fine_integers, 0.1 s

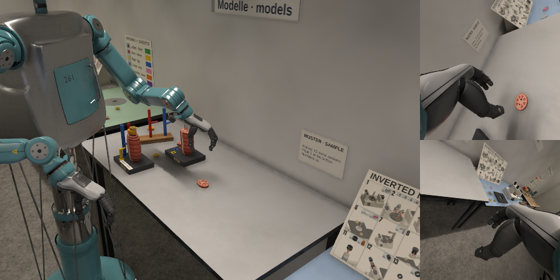R 367 -370 176, 1 0 -100, 100 0 1, 65, tips 15 7 125, 21 87 126, 4 87 125. L 510 167 157, 1 0 -100, -96 -27 -1, 56, tips 15 -11 124, 21 -82 126, 4 -82 126. Base. Camera 851 -1048 750, -22 89 -41, 97 25 0
36708,-36998,17603,22134,22183,163,6546,1507,671,12483,2101,8716,12565,418,8718,12533,51011,16658,15655,-25003,18966,-88,5601,1544,-1125,12443,2143,-8227,12569,365,-8226,12557,0,0,0

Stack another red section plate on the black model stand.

36711,-36993,17601,22134,22187,171,6539,1517,726,12479,2104,8653,12565,415,8698,12530,51737,15545,14715,-26448,16797,-131,5599,1532,-1173,12441,2146,-8245,12568,362,-8285,12550,-2,1,0
